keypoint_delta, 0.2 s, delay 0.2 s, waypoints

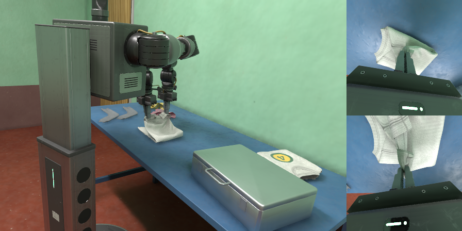R -107 425 1366, 11 99 8, 74 -3 -67, 7. L -8 426 1473, 1 100 -2, 75 -2 -66, 3. Base. Camera 541, 2 29 96, 100 -8 0

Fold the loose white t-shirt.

R492508516508501494500500498 L498508511506500492501501500 B500500501
